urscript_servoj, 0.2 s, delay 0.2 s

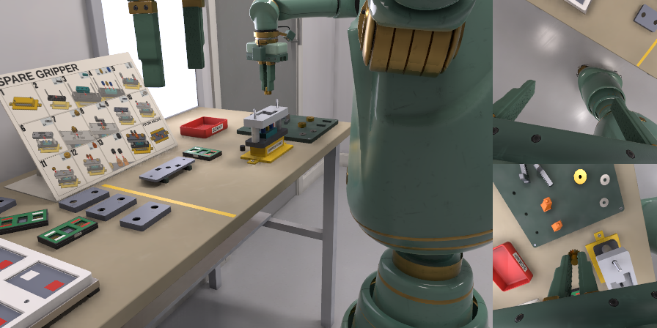R joints 113 84 -104 114 -124 108 -69, 408 -434 146, 0 -1 -100, -90 43 -1, 11. L joints 16 131 11 125 162 -95 62, 338 334 323, 0 0 -100, 0 -100 0, 110. Torso joints 285. Base. Camera 118 826 400, 26 -90 -35, -96 -26 -4
servoj([1.9733, 1.4618, -1.8143, 1.9820, -2.1642, 1.8851, -1.2116]) # right
rq_move(230) # right
servoj([0.2749, 2.2900, 0.1890, 2.1892, 2.8316, -1.6666, 1.0817]) # left
rq_move(0) # left
set_torso([0.285])
set_base([0.000, 0.000, 0.0000])

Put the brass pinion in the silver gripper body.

servoj([2.0510, 1.3315, -1.8664, 2.1996, -2.0973, 1.8633, -0.8628]) # right
rq_move(255) # right
servoj([0.2771, 2.2898, 0.1889, 2.1897, 2.8325, -1.6669, 1.0820]) # left
